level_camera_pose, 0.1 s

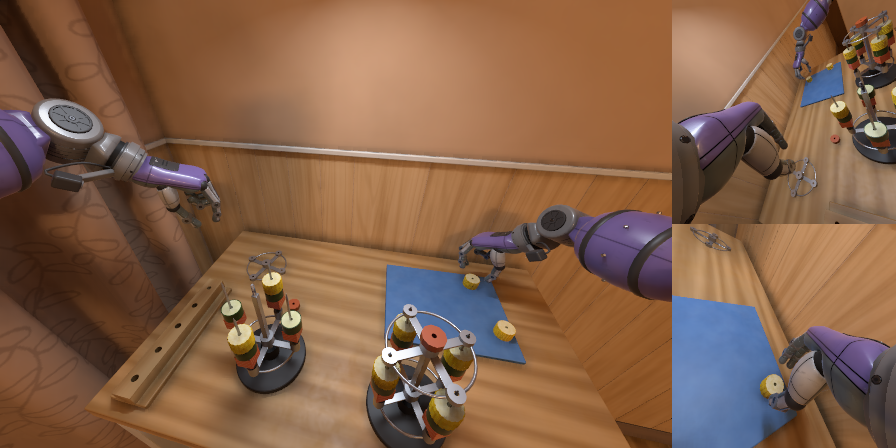R 366 462 456, 0 100 0, -55 0 84, 50, tips 15 14 124, 23 79 125, 6 79 125, -10 40 66. L -261 271 408, 10 99 13, -92 14 -36, 10, tips 15 -29 124, 15 -65 125, 7 -43 74, -10 -40 66. Base. Camera 533, 0 57 82, 100 0 0
R591615364500600500445500584050t500500500i500500500m500500500r500500500 L435568352510599513408514464010t500500500i500500500m500500500r500500500 B500500500

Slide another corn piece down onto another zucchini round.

R592620364500600500445500584049i500501500 Lt500501501r500500499
